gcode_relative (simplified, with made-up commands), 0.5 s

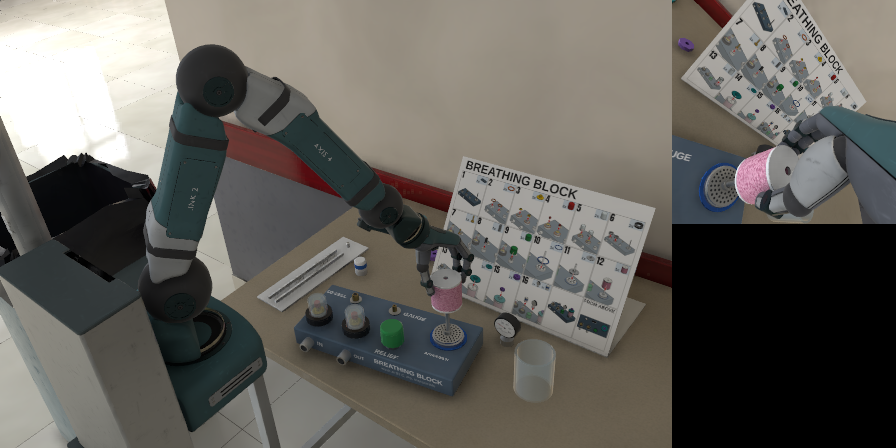R 475 -226 190, -5 -17 -98, 96 -28 0, 50, tips 15 12 125, 21 77 125, 4 78 125. Base. Camera -354 -816 996, 58 61 -54, 66 -74 -12

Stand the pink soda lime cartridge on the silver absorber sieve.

G91 G1 X0.4 Y-0.3 Z-12.4 A0.0 B0.0 C0.0 S35.4
M100 (thumb) 2.2 0.0 0.0
